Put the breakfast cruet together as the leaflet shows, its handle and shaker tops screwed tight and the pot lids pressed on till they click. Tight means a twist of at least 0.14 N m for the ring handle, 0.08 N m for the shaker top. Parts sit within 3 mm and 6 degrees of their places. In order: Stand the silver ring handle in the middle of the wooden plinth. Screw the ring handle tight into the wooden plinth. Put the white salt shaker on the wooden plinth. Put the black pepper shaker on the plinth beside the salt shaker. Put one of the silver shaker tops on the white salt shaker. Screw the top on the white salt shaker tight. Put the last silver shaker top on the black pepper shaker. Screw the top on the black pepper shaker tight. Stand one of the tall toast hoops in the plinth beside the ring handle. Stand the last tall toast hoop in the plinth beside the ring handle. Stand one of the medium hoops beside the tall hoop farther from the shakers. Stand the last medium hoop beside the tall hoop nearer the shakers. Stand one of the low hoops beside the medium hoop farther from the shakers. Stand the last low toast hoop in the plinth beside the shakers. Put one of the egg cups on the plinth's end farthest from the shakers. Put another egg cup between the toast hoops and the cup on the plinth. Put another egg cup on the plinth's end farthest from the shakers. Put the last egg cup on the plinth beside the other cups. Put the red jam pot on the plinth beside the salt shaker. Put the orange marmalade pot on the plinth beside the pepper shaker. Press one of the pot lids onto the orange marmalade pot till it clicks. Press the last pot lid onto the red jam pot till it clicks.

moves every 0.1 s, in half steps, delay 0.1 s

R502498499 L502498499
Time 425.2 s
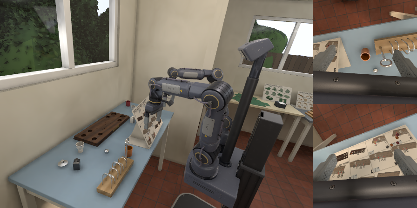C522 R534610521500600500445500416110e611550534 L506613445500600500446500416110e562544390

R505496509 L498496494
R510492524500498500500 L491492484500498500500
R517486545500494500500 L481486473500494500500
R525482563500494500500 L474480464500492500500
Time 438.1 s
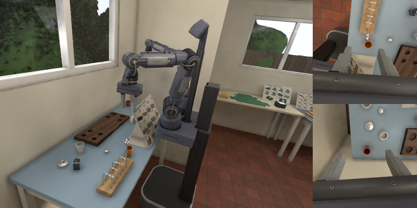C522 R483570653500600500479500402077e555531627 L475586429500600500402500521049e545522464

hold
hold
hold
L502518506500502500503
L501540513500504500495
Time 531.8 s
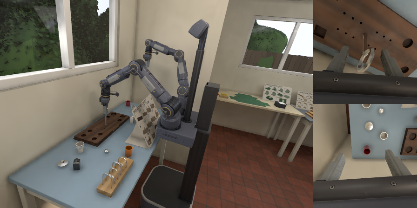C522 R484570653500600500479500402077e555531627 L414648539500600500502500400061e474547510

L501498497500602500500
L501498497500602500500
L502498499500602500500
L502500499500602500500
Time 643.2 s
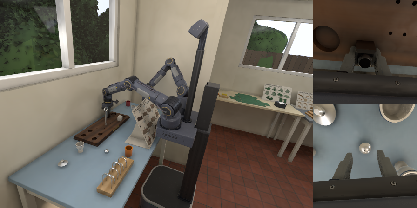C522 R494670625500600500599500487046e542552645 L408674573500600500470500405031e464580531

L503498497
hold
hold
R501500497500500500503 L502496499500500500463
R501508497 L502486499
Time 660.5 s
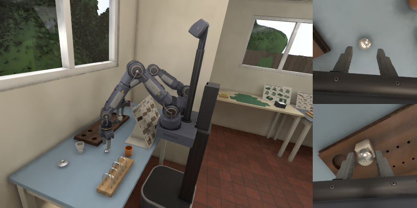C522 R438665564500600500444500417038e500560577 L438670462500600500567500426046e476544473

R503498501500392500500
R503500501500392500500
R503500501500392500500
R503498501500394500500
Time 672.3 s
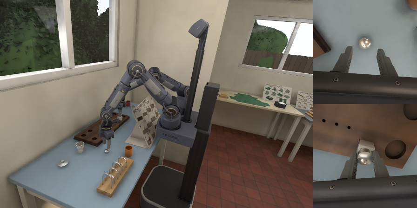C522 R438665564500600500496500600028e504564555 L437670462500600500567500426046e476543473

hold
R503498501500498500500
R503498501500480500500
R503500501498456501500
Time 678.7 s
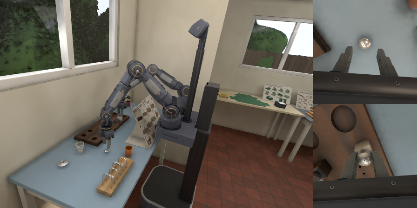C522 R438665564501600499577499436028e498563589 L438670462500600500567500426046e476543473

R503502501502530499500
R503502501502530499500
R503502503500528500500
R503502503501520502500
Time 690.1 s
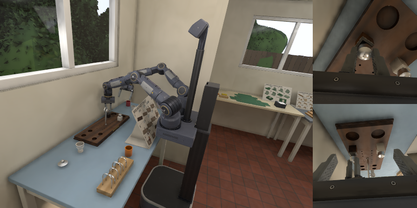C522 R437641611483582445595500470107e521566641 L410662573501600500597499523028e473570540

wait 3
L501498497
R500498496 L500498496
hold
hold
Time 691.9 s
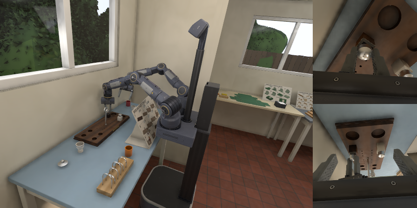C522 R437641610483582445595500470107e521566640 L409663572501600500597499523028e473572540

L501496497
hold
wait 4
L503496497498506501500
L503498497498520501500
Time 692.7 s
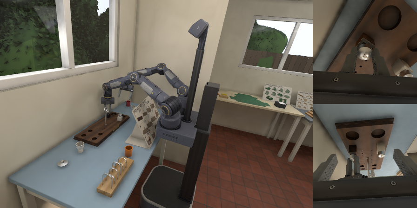C522 R437641610483582445595500470107e521566640 L409663573501600500597499523028e473572540

L501500497500536500500
L501504497500554500500
L501504497500564500500
L501506497500568500500
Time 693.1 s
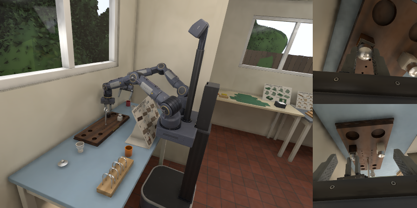C522 R437641610483582445595500470107e521566640 L409663573500600499600500496028e472572539

L501506497500570500500
L503504497500568500500
L502504495500568500500
L502504495500568500500
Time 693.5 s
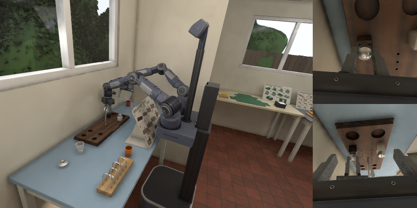C522 R437641610483582445595500470107e521566640 L409663573500600499585500447028e471571537

L502504495500570500500
L502504495499570498500
L500504496499570498500
L502504495500570500500
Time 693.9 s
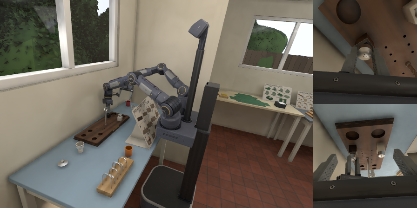C522 R437641610483582445595500470107e521566640 L409663573499600500546500411028e469571534

L502504495500568500500
L502504495500570500500
L502502495497568499500
L503504497497568499500
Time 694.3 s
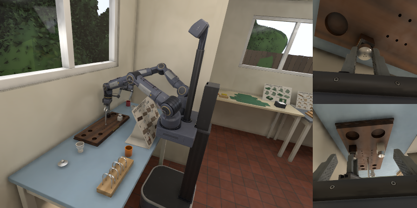C522 R437641610483582445595500470107e521566640 L409663573499600501495501400028e468570532

L502504495500568500500
L502504495500570500500
L500504496498570501500
L500504496497570499500
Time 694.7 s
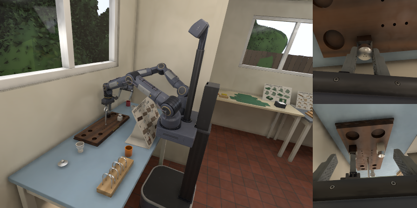C522 R437641610483582445595500470107e521566640 L409663573499600501446500416028e466571529

L500504496500568500500
L502504495500568500500
L502502495498568501500
L500504496498568501500
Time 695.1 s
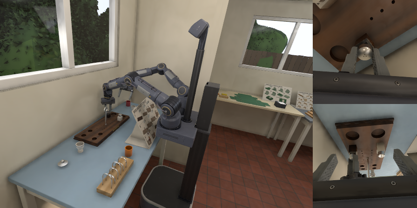C522 R437641610483582445595500470107e521566640 L409664573500600501411500455028e465572527

L500504496500568500500
L502502495500570500500
L502504495500568500500
L503504497498570501500
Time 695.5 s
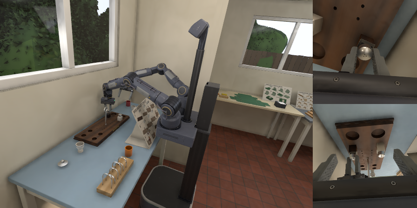C522 R437641610483582445595500470107e521566640 L409664573500600501400500505028e463573525

L503504497498568501500
L503502497500570500500
L502504495500564500500
L502504495500550500500
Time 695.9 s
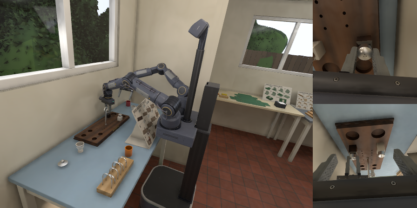C522 R437641610483582445595500470107e521566640 L409664573500600501416500555028e462574523

L503504497500532500500
L503504497498516501500
hold
hold
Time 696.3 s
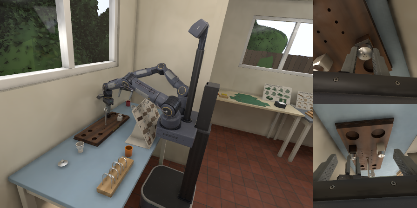C522 R437641610483582445595500470107e521566640 L409664573500600501434499575028e461574522

R501494497 L501498497500500500500
hold
hold
hold
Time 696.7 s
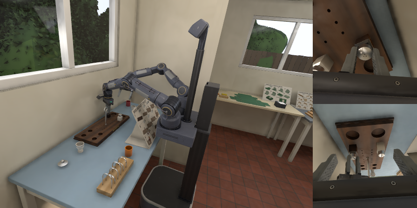C522 R437641610483582445595500470107e521566640 L409664573500600501435500576028e461574522

L502498499500500500514
L502498499500500500511
hold
hold
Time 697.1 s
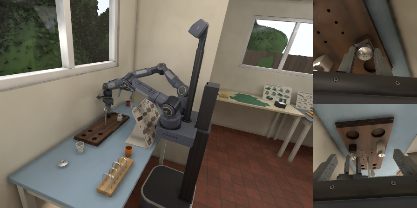C522 R437641610483582445595500470107e521566640 L409664573500600501434500575041e461574522

hold
L503498497500484500500
L505502496500462500500
L504502498500436500500
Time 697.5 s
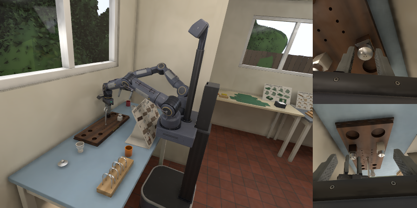C522 R437641610483582445595500470107e521566640 L409664573500600500428500570039e462574522

L502500499500414500500
L502500499500404500500
L501500497500398500500
L502498499500400500500
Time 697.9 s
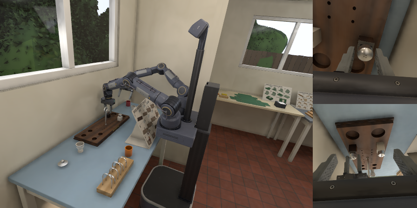C522 R437641610483582445595500470107e521566640 L409664573500600500401500511039e463573524

L501498497500400500500
L501498497500400500500
L503498497500400500500
L503498497500398500500
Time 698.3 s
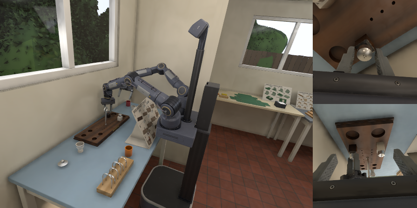C522 R437641610483582445595500470107e521566640 L409664573500600500420500440039e465572527

L504500498500400500500
L502500499500400500500
L501498497500400500500
L501498497501400502500
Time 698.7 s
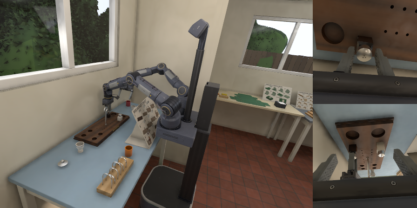C522 R437641610483582445595500470107e521566640 L409664573500600500484500401039e467571531

L501498497501398502500
L502498499500400500500
L502498499500402500500
L501500497500398500500
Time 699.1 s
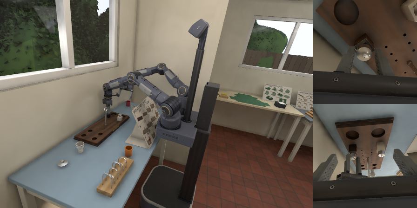C522 R437641610483582445595500470107e521566640 L409664573500600499557500418039e469571534

L504500498500398500500
L504500498500398500500
L502498499500400500500
L501498497501412502500
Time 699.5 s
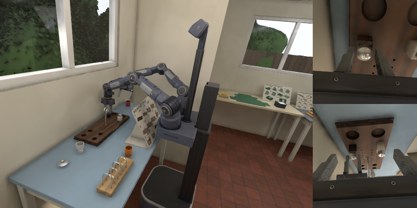C522 R437641610483582445595500470107e521566640 L409664573500600499598499480039e471572538

L501500497501434502500
L501500497500460500500
L504498498500482500500
hold
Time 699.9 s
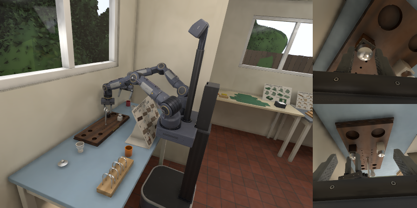C522 R437641610483582445595500470107e521566640 L409665572500600499597500523039e473573540

L502498499500500500461
hold
hold
hold
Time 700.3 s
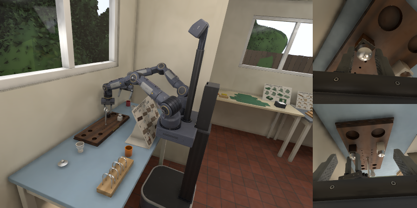C522 R437641610483582445595500470107e521566640 L409665573500600499597500524039e473573540

hold
hold
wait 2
L501498497500506500500
L501500497500520500500
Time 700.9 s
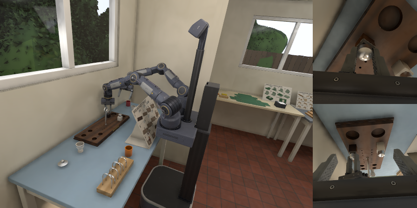C522 R437641610483582445595500470107e521566640 L409665573500600499597500523028e473573540

L501502497500540500500
L503502497500558500500
L503504497500574500500
L503504497502578499500
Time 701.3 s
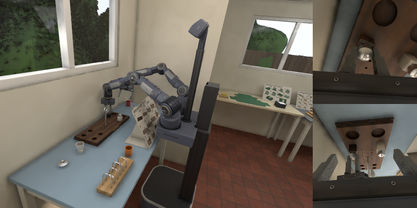C522 R437641610483582445595500470107e521566640 L409665573500600499600500495028e472572539

L503502497502580499500
L503502497500580500500
L503502497500580500500
L503502497500580500500
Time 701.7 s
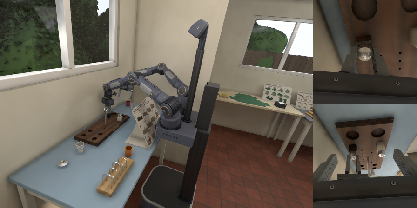C522 R437641610483582445595500470107e521566640 L409665573499600500580500440028e470571536

L503502497499580498500
L503504497499580498500
L503502497500580500500
L503502497500580500500
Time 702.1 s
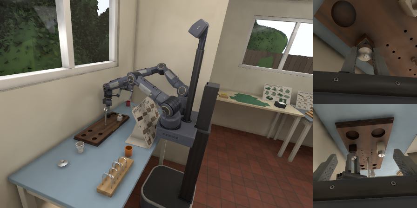C522 R437641610483582445595500470107e521566640 L409665573499600500532500405028e469572534

L503502497499578498500
L503502497499578498500
L503502497500580500500
L503502497500580500500
